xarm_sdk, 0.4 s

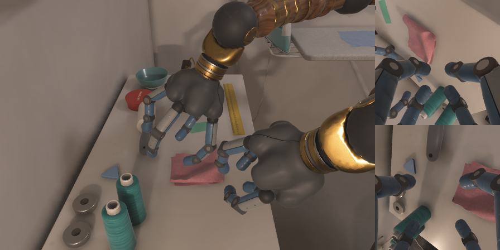R 974 12 98, 48 11 -87, -79 49 -37, 98, tips 0 -59 179, 59 0 179, 0 59 179, -59 0 179. L 829 123 104, 49 -46 -74, -77 17 -61, 39, tips 0 30 179, 29 0 179, 0 -29 179, -29 0 179. Camera 888 519 504, 7 -81 -58, -100 -6 -3
right.set_servo_cartesian([973.7, 11.6, 98.0, -156.8, 18.5, -113.8])
right.set_gripper_position(428)
right.move_thumb(0.0, -59.0, 179.0)
right.move_index(59.2, -0.1, 178.8)
right.move_middle(0.2, 58.9, 179.2)
right.move_ring(-59.1, -0.4, 178.8)
left.set_servo_cartesian([828.9, 122.6, 103.6, -140.4, -15.9, -115.4])
left.set_gripper_position(170)
left.move_thumb(0.0, 29.7, 179.1)
left.move_index(28.9, 0.3, 178.5)
left.move_middle(0.2, -29.0, 178.8)
left.move_ring(-28.8, -0.1, 178.5)

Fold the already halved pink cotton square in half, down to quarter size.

right.set_servo_cartesian([923.1, -34.5, 137.5, -159.2, 20.3, -119.7])
right.set_gripper_position(430)
right.move_thumb(0.0, -59.5, 179.0)
right.move_index(58.8, 0.5, 178.7)
right.move_middle(0.3, 58.9, 179.0)
right.move_ring(-59.7, -0.4, 178.8)
left.set_servo_cartesian([811.1, 154.9, 130.0, -140.4, -15.9, -115.4])
left.set_gripper_position(396)
left.move_thumb(0.0, 57.7, 179.1)
left.move_index(57.5, 0.3, 178.5)
left.move_middle(0.2, -57.6, 178.7)
left.move_ring(-57.1, -0.1, 178.5)
